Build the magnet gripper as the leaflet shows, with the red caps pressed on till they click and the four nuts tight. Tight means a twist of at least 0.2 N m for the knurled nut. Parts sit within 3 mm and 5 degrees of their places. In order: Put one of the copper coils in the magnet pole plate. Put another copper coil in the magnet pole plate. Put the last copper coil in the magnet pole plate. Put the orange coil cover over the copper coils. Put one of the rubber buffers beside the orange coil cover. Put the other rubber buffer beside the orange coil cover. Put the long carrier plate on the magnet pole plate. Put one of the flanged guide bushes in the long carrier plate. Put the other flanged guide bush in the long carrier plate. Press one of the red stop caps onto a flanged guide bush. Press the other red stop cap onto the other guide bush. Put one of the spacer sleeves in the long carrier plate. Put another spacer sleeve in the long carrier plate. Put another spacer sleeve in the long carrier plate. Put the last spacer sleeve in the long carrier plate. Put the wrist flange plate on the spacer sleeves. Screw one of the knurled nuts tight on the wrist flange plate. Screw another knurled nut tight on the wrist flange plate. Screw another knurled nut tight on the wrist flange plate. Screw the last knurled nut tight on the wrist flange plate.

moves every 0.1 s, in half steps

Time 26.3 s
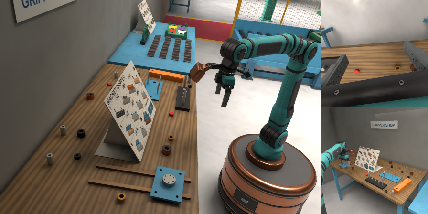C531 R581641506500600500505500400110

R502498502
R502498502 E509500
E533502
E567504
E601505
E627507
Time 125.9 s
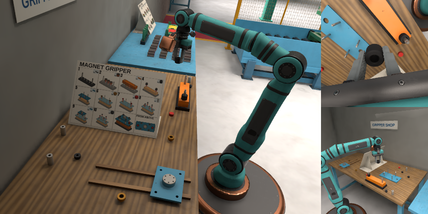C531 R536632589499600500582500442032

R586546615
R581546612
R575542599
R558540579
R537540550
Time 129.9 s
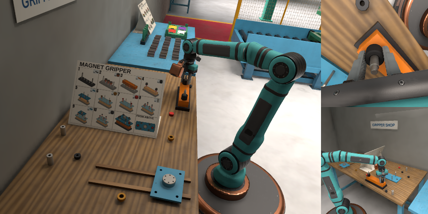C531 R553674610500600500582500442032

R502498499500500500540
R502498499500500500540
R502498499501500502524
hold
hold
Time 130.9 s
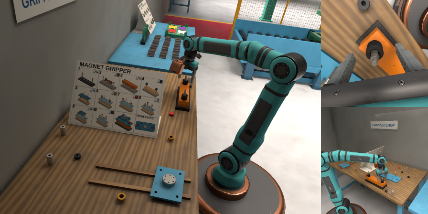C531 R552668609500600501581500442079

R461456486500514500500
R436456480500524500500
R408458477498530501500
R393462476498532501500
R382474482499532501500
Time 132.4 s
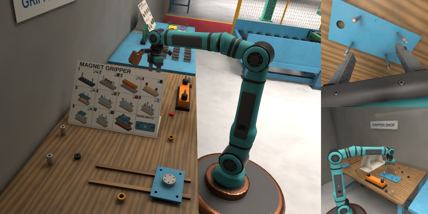C531 R504665605500600500549500413079

hold
hold
R501518498500502500500
R501538498
R501560498
R504568497
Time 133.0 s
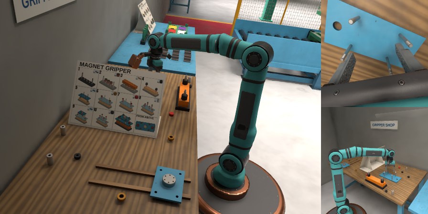C531 R503671605500600500549500413079

R504564497
R504558497
R501544498
R501534498
R501518498
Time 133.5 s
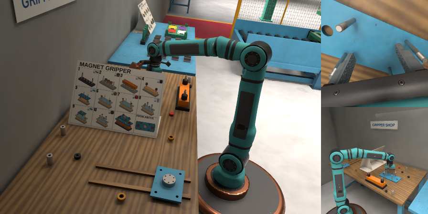C531 R503682605500600500549500413079

hold
hold
hold
R503496499500500500531
R503494499
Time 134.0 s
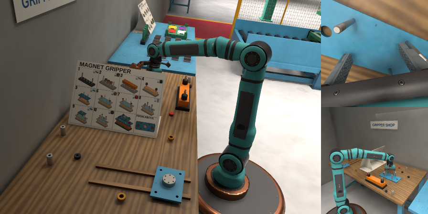C531 R504683605500600500549500413097

R503490499
R501488498
R504478497
R507466495
R519448490
R535432483
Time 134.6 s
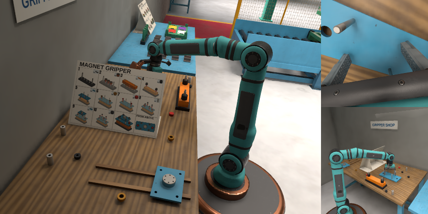C531 R504680604500600500549500413098

R552410476
R567394471502498501500
R575386468
R581388465
R592400460500500500500
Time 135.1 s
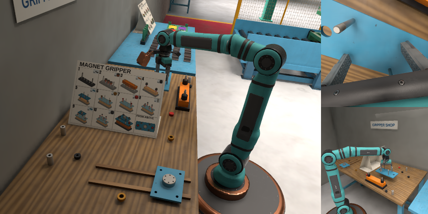C531 R517661599500600500549500413098

R604414455
R614434452
R623452450
R619472452
R610484456
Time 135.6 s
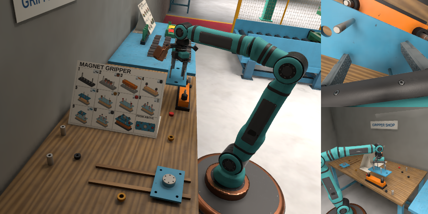C531 R539649590500600500549500413098

R583498467
R557506477
R530506487
hold
R505496498
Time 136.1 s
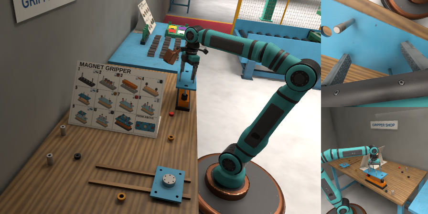C531 R550650585500600500549500413098

hold
hold
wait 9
R503510499
R503530499
R503546499
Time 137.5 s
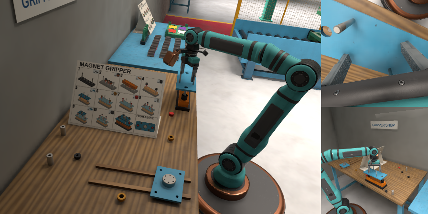C531 R551654585500600500549500413098

R503548499
R503532499
R501514498
hold
hold
hold
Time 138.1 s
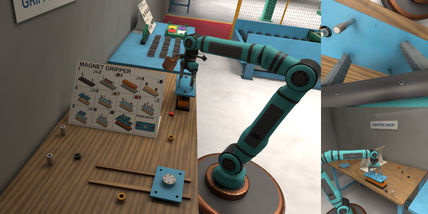C531 R550660585500600500549500413098

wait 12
R503496499
R503498499
R503502499
R503506499
hold
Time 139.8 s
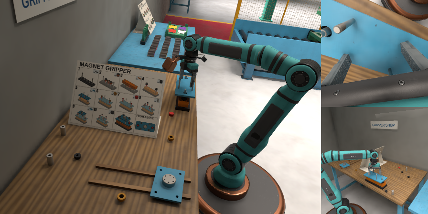C531 R551661585500600500549500413098

hold
hold
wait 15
R503500499500500500490
R503500499500500500490
R503498499500500500496
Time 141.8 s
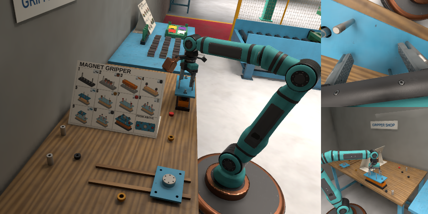C531 R551662585500600500549500413088

hold
R500496500
R500478500
R500452500
R503426499
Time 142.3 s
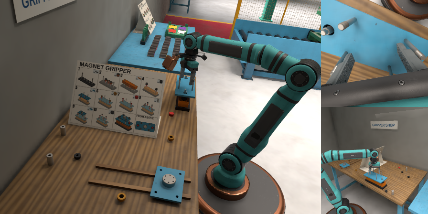C531 R550657585500600500549500413084

R504412497
R499420490
R493434480
R483444453500502500500
R472446427500504500500
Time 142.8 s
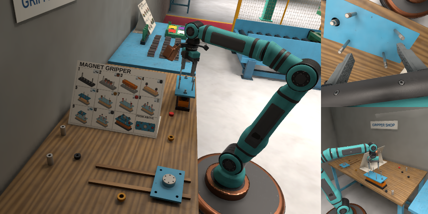C531 R549643581500600500549500413084

R464444400
R462448383500504500500
R462460373499504502500
R465472366
R472490361
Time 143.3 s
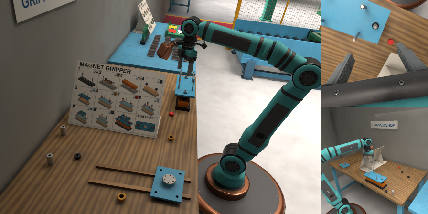C531 R541634557500600501546501411084

R476502359
R481514358
R483524358497502501500
R484534361497506501500
R484546366497512501500
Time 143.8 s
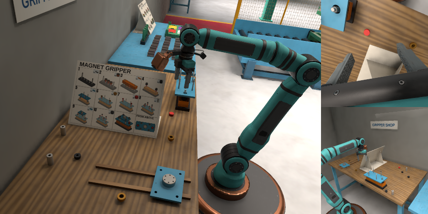C531 R536638528500600501545501410084

R484560373497516501500
R485574379497522501500
R486584386497524501500
R488592389497526501500
R490596391498526499500
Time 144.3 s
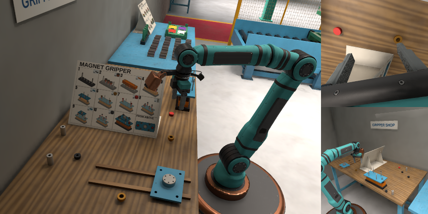C531 R533654504500600501530501405084

R489598395498524499500
R491590403498522499500
R492580417498520501500
R495566441498514502500
R499556465
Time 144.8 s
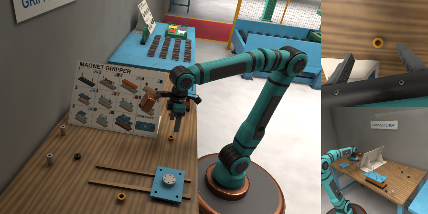C531 R531671487500600501517501401084

R501538484498504500500
hold
hold
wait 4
R502498502
hold
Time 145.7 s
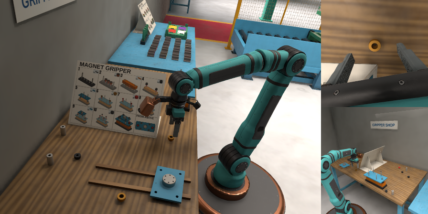C531 R531675486500600500515500401084

hold
hold
R498516500500500500464
R496534501
R494550501
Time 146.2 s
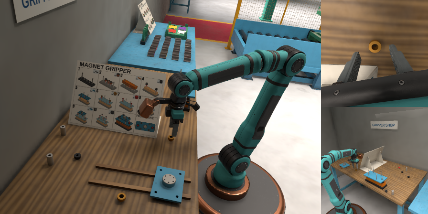C531 R530678486501600500515500401048

R496552499
R500546500
R500536500500500502500
R502522500
hold
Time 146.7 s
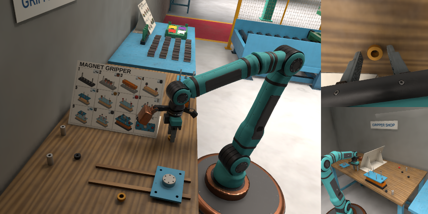C531 R530686486500600500515500401048

R502502500
hold
hold
R502498500500500500460
R502498500500500500460
R502498500500500500466
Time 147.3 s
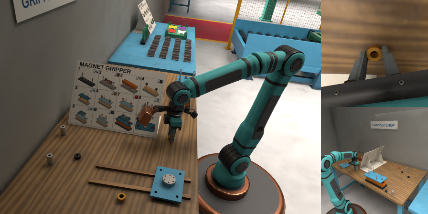C531 R530687486500600500515500401029

hold
R502490502
R502474502
R504452511
R509430522
R515408537
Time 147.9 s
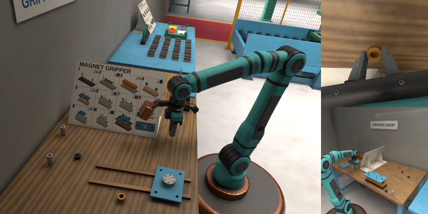C531 R531679488500600500515500401029

R517388549
R519376558
R520370564
R522372570
R523376576
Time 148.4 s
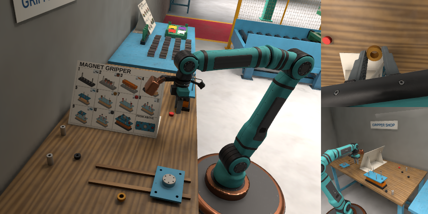C531 R534654500500600499515499401029

R525388589
R529404604502506500500
R532430618502512500500
R533458630502520500500
R533486637502522498500
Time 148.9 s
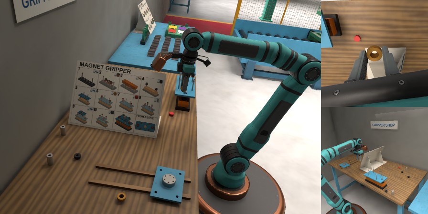C531 R540638522499600499508499400029

R532506642502524498500
R533516644504524500500
R531522643504526500500
R530526636504524500500
R527526621502520498500
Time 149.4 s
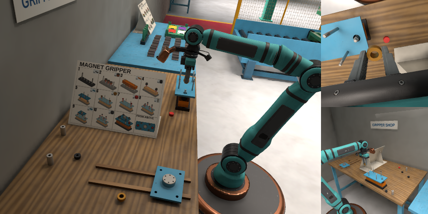C531 R546642551500600499491499400029

R521528595502516500500
R512532561
R508532531
hold
R503508504502500500500
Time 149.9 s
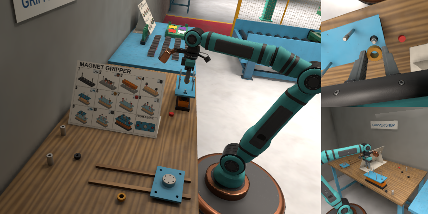C531 R548648561500600500486500401029

hold
hold
hold
R502524502
R504548501
R504562501
